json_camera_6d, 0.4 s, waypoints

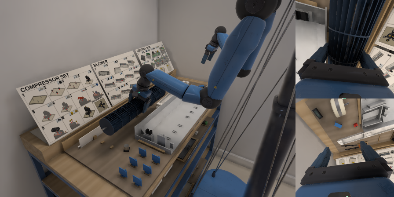R 444 -289 1389, -22 74 63, -67 36 -65, 94. L -58 40 1027, -24 77 59, -79 -51 34, 91. Base. Camera 666, -2 -89 -46
{"right": {"position": [0.444, -0.289, 1.389], "rotation": [0.712, 0.569, -0.412, -0.665, 0.359, -0.655], "gripper": 0.094}, "left": {"position": [-0.058, 0.040, 1.027], "rotation": [-0.560, 0.391, -0.731, -0.793, -0.509, 0.335], "gripper": 0.091}, "base": [0.000, 0.000, 0.000]}

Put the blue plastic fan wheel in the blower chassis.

{"right": {"position": [0.471, -0.230, 1.400], "rotation": [0.776, 0.430, -0.462, -0.620, 0.382, -0.685], "gripper": 0.091}, "left": {"position": [0.044, 0.017, 1.068], "rotation": [-0.562, 0.393, -0.727, -0.792, -0.510, 0.336], "gripper": 0.082}, "base": [0.000, 0.000, 0.000]}
